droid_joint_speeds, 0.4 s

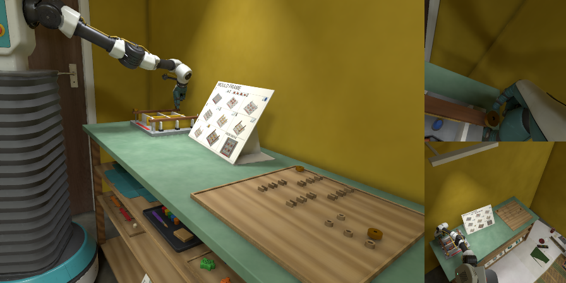R joints 24 60 42 83 -63 -58, 387 -691 876, 0 0 -100, 99 16 0, 20, tips 15 22 124, 15 71 125, 7 44 74, -10 40 66, -22 39 59. Torso joints 395. Base. Camera -1259 -631 1126, 95 -16 -27, -15 -99 5

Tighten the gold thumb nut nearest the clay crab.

[-0.13, 0.03, 0.12, 0.03, 0.08, 0.15, 0.90, 0.001, 0.017, 0.000, 0.000, -0.020, 0.000, 0.000, 0.000, 0.000, 0.000, 0.000, 0.000, 0.000, 0.000, 0.000, 0.000, 0.000, 0.000, 0.000]
